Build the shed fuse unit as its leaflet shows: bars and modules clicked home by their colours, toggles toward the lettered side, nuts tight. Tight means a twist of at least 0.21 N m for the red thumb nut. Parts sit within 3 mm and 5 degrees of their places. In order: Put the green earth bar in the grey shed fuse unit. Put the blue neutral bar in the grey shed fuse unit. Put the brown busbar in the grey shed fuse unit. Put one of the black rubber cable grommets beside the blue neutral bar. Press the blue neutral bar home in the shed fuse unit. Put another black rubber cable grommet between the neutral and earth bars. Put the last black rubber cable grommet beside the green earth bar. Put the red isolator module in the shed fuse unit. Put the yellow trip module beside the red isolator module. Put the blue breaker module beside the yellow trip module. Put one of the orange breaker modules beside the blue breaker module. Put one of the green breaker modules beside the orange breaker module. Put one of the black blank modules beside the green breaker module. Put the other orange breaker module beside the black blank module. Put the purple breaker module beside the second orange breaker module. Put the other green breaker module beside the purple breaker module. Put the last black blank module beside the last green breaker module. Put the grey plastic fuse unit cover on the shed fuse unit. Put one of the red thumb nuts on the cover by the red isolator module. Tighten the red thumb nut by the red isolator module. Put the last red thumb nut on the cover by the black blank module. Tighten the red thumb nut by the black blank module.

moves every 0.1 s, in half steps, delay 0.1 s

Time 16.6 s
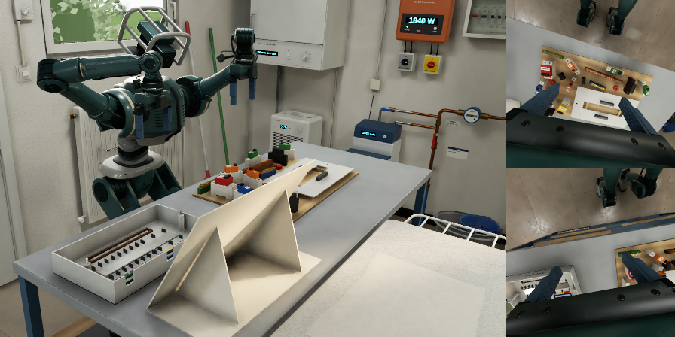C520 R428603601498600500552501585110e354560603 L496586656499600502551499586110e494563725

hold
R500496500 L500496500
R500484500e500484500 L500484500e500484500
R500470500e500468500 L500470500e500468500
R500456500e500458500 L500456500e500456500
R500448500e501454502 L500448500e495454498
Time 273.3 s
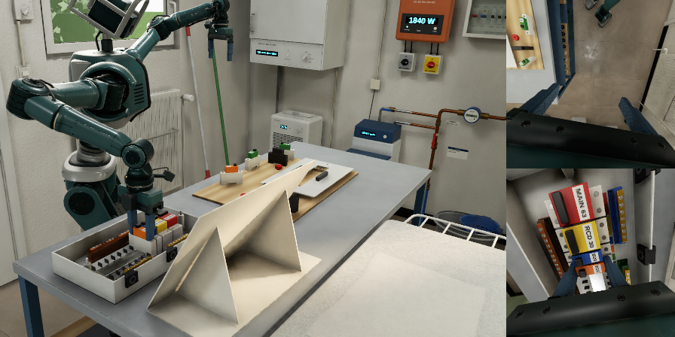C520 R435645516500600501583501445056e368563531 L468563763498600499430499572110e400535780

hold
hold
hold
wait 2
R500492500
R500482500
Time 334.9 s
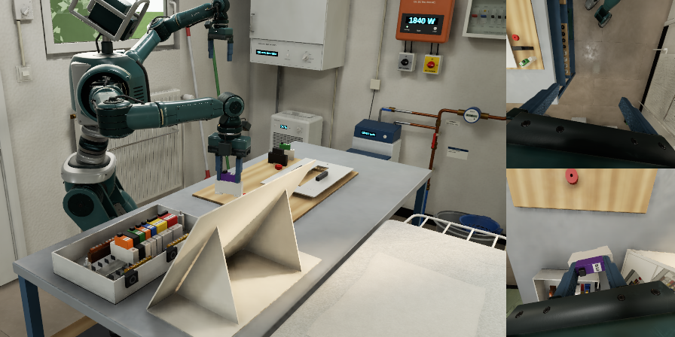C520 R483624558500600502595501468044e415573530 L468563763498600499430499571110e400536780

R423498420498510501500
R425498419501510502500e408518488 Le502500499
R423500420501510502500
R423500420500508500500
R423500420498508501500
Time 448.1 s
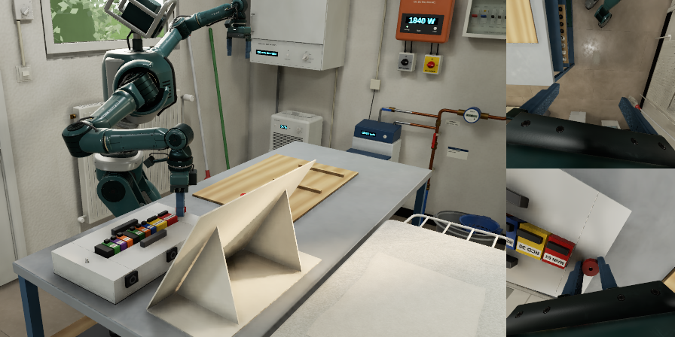C520 R457642545498600499491501600036e385598567 L486563794498600499430499571110e418536811

R500500500500498500500
R500502500500496500500
R500502500500480500500
R500500500500456500500
R500500500500426500500e497490499
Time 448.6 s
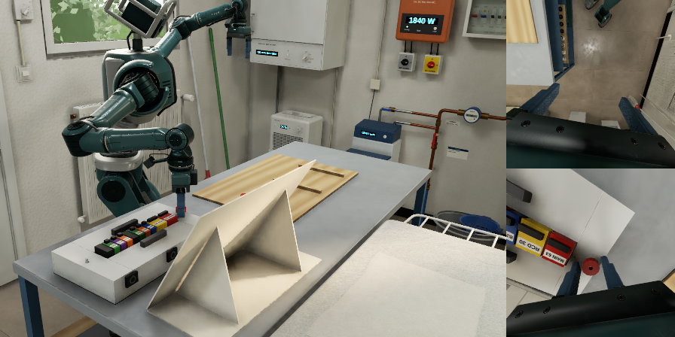C520 R457643545499600499475501597038e385596566 L486563794498600499430499572110e418536811

R500500500500402500500e499490498
R500500500500388500500e499486496
R500500500500386500500e498482494
R500500500500388500500e499484496
R500500500500388500500e499484496
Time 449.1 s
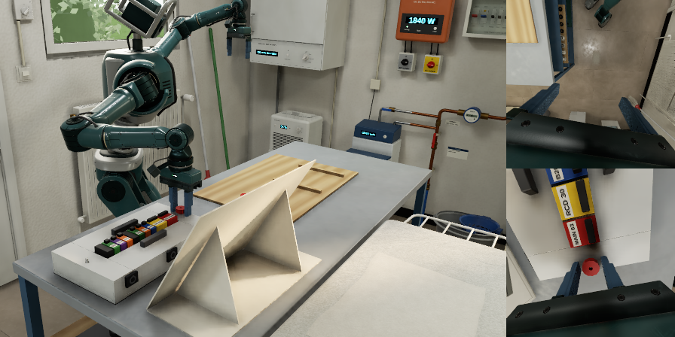C520 R458643547500600498407501537038e384593565 L486563794498600499430499572110e418536811

R500500500500386500500e499484496
R500500500500386500500e499486496
R500498500500386500500e499486498
R499498498500388500500e499488498
R499500498500388500500e499488498
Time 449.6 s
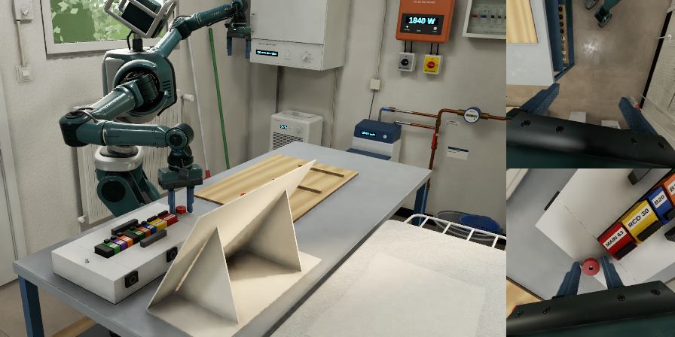C520 R457642548501600499420501439038e384589565 L486563794498600499430499572110e418535811

R500502500500386500500e499490498
R500500500500386500500e499488498
R500500500501388502500e499488498
R500500500500386500500e501490497
R500500500500388500500e499490498
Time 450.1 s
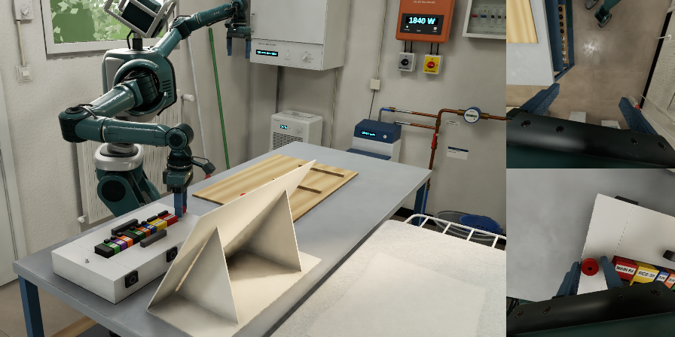C520 R456643548501600501510501401038e383586564 L486563794498600499430499571110e418535811

R500500500500388500500e499490498
R501498502500386500500e502490499
R500500500501386502500e502494499
R500500500501386502500e501490497
R500500500500386500500e501490497
